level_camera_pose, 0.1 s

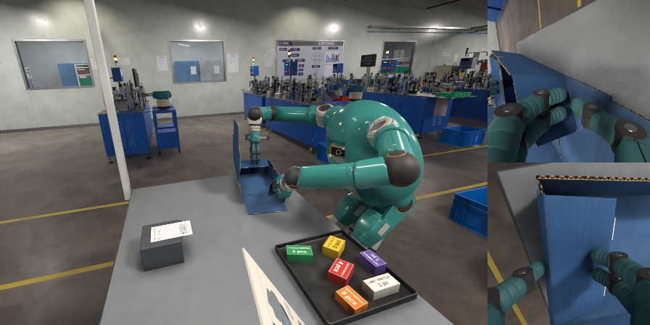R 37 419 1230, -5 98 -20, 16 -18 -97, 50, tips 0 -35 145, 12 32 147, -12 33 147. L 128 471 965, -13 60 79, 9 80 -59, 4, tips 0 11 146, 12 -10 147, -12 -9 147. Base. Camera 1304, -1 33 94, 100 3 0
R509605557495598480516482403050t500500500i500500500m500500500 L532618491487560579509580441004t500500500i500500500m500500500 B500500500

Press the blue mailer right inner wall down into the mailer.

R509605557495598481517482403049t500501500i500499499 L529618494487560579509580441005t500500499i500501500m500498500
